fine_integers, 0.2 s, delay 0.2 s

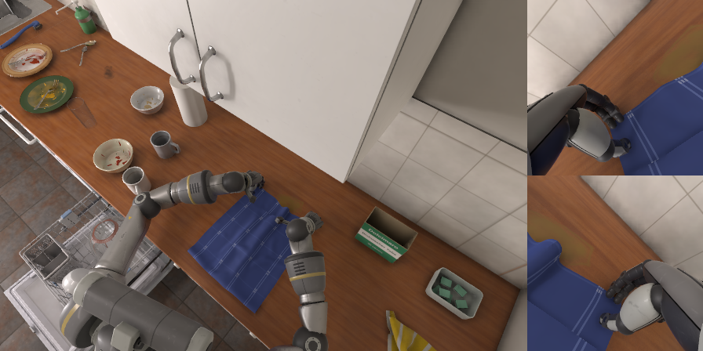R 860 -120 14, 0 0 -100, 100 0 0, 20, tips 12 23 105, 20 56 106, 5 56 105, -8 34 56, -18 33 50. L 863 124 14, 0 0 -100, -100 -1 0, 21, tips 13 -22 104, 20 -56 105, 5 -56 105, -8 -33 56, -18 -33 50. Camera 430 -286 1125, 39 33 -86, 63 -78 -2
85967,-12025,1371,-22222,-22204,5,1992,1233,2330,10473,2008,5552,10551,511,5611,10510,-849,3395,5573,-1791,3294,5013,86305,12351,1372,-22302,22125,25,2114,1252,-2231,10399,1974,-5608,10529,515,-5602,10505,-845,-3344,5569,-1803,-3306,5009

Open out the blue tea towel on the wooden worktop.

85969,-12020,1385,-22224,-22206,9,511,1240,3099,10475,2014,4618,10562,511,4852,10512,-856,3407,5607,-1796,3290,4961,86306,12352,1382,-22301,22125,25,1086,1257,-2653,10399,1975,-4851,10532,515,-4894,10507,-854,-3426,5506,-1753,-3286,4930
